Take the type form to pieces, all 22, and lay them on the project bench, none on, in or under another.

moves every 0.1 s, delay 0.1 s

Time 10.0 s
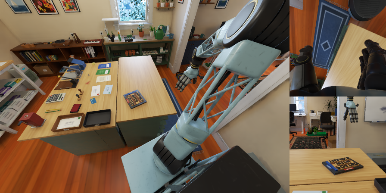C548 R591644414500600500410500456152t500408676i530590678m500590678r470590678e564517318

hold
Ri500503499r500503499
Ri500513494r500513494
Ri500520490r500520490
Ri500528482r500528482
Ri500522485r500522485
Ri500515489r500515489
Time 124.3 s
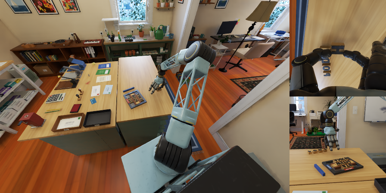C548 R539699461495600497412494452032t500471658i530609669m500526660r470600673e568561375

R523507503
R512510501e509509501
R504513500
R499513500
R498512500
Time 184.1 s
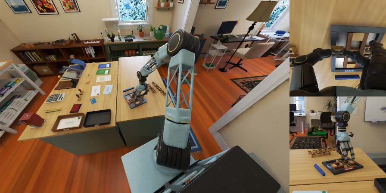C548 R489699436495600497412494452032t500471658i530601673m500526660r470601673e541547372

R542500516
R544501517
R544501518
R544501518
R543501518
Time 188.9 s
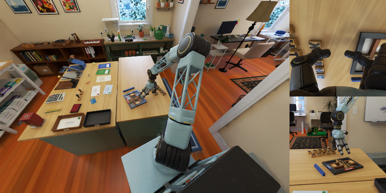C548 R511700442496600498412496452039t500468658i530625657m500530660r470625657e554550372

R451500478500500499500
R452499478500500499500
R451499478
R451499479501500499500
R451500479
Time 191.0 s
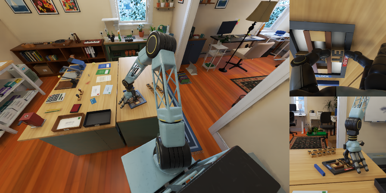C548 R459707421500600500412500452038t500468657i530625657m500530660r470625657e515548374

Rt500504501m500496500
Rt500505501m500495500
Rt500505500m500495500
Rt500501500m500499500
Rt500500499i500499501m500497499r500499501
Rt500501498i500495504m500495497r500495504
Ri500492507m500496498r500492507
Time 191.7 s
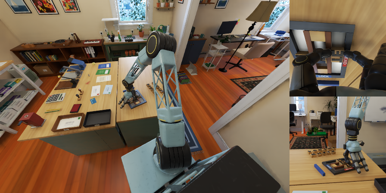C548 R459707421500600500412500452032t500471658i530625657m500527660r470625657e515548374

Rt500502499i500493506m500497499r500493506
Ri500493505r500494505
Ri500498502r500498502
Ri500499500
Ri500497502
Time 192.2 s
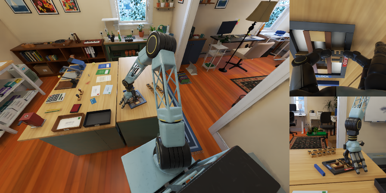C548 R459707421500600500412500452032t500470658i530615665m500526659r470616665e515548374

R500499500i500497502
R500497500i500496503
R500494500
R500492500
R500490500
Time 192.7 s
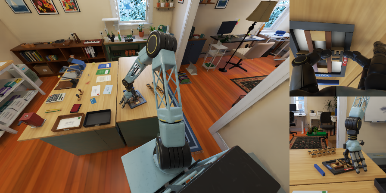C548 R459706421500600500413500452032t500471658i530611668m500526660r470615665e515547373

R500489500
R500489500
R500490500
R500494500
hold
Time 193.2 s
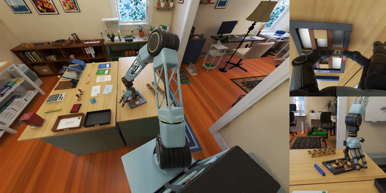C548 R459701421500600500412500452032t500471658i530611668m500526660r470615665e516545371

hold
R508497502
R517495504
R529493508
R537495510
R545496513
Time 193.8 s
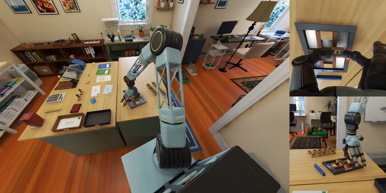C548 R465699422500600500413500452032t500471658i530611668m500526660r470615665e521543370

R551498515e533499498
R553500516
R552500515500501499500i500499500r500501499
R551500514t500503499i500498501m500496499r500500499
R551500514i500497502r500499500
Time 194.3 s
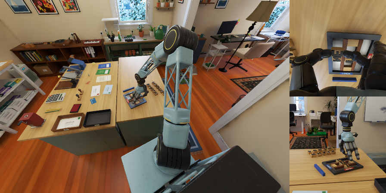C548 R490698429500600500412500452032t500471658i530610668m500526660r470615666e536542368

R553501515t500502499i500498501m500497499r500502498
R553500516r500504497
R553500516t500503499i500498501m500496499e535506497
R552501515i500497502m500495499r500504497
R548503514i500496503r500502498
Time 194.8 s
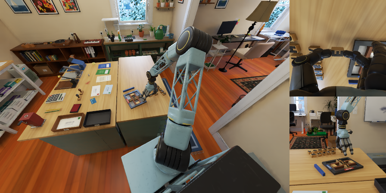C548 R516698436500600500412500452032t500471658i530607670m500526660r470610669e552544366

R542505512i500495503r500501499
R532506509t500504499m500494498
R524507506t500503499m500495498
R512510503t500502499i500502499m500497498r500506496
R504513501i500505497r500507495
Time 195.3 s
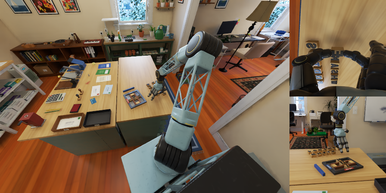C548 R536701441500600499412500452031t500471658i530602673m500526661r470607671e563548366

R500514500i500506496r500508494
R500513500i500506496
R499510500501500500500
R499507500
R500504500
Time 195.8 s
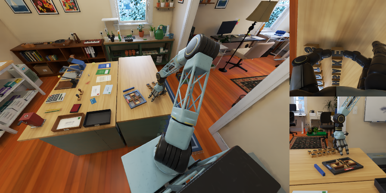C548 R537707441500600500412500452032t500471658i530608669m500526660r470611668e563551369

R500502500
R500501500
hold
hold
Rt500501500m500498500r500503498
Rt500501500m500500501r500501500
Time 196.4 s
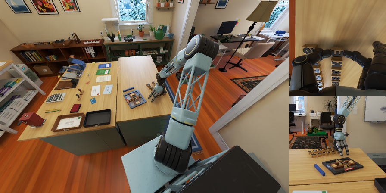C548 R537708441500600500412500452032t500471658i530609668m500526660r470611668e563552370

Rt500499500m500501500
hold
Rt500498500m500502500r500498501
Rt500498500m500502500r500497502
Rt500498500i500502499m500503500r500499501
Ri500508494r500508495
Ri500511492r500512491
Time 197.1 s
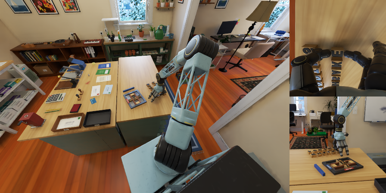C548 R537708441500600500412500452036t500469658i530610668m500528660r470610669e563552370

Ri500511492r500511491
Ri500508494r500508493
Ri500505496
Rr500505496
hold
